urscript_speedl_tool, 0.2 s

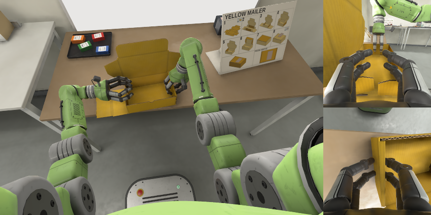R 56 651 473, -22 97 -4, -96 -23 -17, 7, tips 18 -12 144, 18 11 145, -18 12 145, -18 -10 145. L -148 584 439, 98 7 19, 19 0 -98, 21, tips 18 19 147, 18 -18 147, -18 -24 147, -18 25 147. Base. Camera 1429, 0 87 50, 100 0 0

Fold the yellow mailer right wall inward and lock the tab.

speedl(in_tool([0.000, 0.000, 0.000, 0.00, 0.00, 0.00]), a=5) # right
rq_move(255) # right
set_thumb([0.000, 0.000, 0.000]) # right
set_index([0.000, 0.000, 0.000]) # right
set_middle([0.000, 0.000, 0.000]) # right
set_ring([0.000, 0.000, 0.000]) # right
speedl(in_tool([0.029, 0.012, 0.104, 0.00, -0.56, -0.02]), a=5) # left
rq_move(187) # left
set_thumb([0.000, 0.029, 0.000]) # left
set_index([0.000, -0.028, 0.000]) # left
set_middle([0.000, -0.008, -0.002]) # left
set_ring([0.000, 0.005, -0.003]) # left
set_base([0.000, 0.000, 0.00])
